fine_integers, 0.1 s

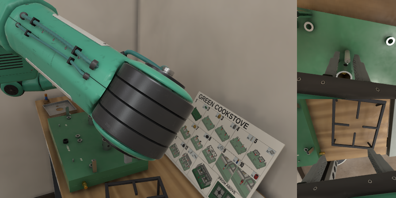R 292 -293 252, 0 0 -100, 0 -100 0, 90. L 405 198 94, 1 0 -100, -5 -100 0, 30. Base. Camera 32 -901 717, 45 79 -42, 87 -48 3
29220,-29310,25162,31403,-67,39,9000,40534,19796,9440,-31393,770,-90,2981,0,0,0

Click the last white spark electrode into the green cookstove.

29240,-29306,25155,31405,-66,37,9000,40575,19756,9906,-31393,768,-88,2981,15,3,-1
